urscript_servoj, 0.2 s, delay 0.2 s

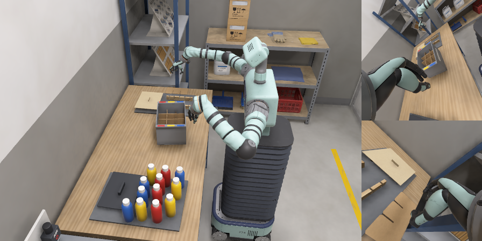R joints 49 75 -36 61 109 -65 10, 573 -534 165, 1 10 -100, 100 0 1, 34, tips 13 7 96, 13 71 94, 5 37 62. L joints 29 92 6 120 145 -89 9, 363 280 342, 5 -4 -100, -50 86 -6, 12, tips 12 -27 105, 17 -52 105, 4 -51 106. Torso joints 302. Base. Camera 246 1574 1307, 11 -79 -60, -99 -13 -1
servoj([0.8470, 1.3066, -0.6273, 1.0614, 1.8948, -1.1354, 0.1833]) # right
rq_move(149) # right
set_thumb([0.013, 0.007, 0.096]) # right
set_index([0.013, 0.071, 0.094]) # right
set_middle([0.005, 0.037, 0.062]) # right
servoj([0.5087, 1.5987, 0.0974, 2.1002, 2.5313, -1.5449, 0.1604]) # left
rq_move(218) # left
set_thumb([0.012, -0.027, 0.105]) # left
set_index([0.017, -0.052, 0.105]) # left
set_middle([0.004, -0.051, 0.106]) # left
set_torso([0.302])
set_base([0.000, 0.000, 0.0000])

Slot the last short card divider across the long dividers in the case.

servoj([0.8025, 1.2483, -0.6261, 1.0098, 1.8594, -1.0712, 0.1268]) # right
rq_move(180) # right
set_thumb([0.013, 0.012, 0.092]) # right
set_index([0.013, 0.066, 0.092]) # right
set_middle([0.006, 0.037, 0.061]) # right
servoj([0.5085, 1.5989, 0.0972, 2.0999, 2.5322, -1.5453, 0.1602]) # left
set_index([0.018, -0.052, 0.105]) # left
set_middle([0.004, -0.052, 0.106]) # left
set_base([0.000, 0.000, 0.0002])
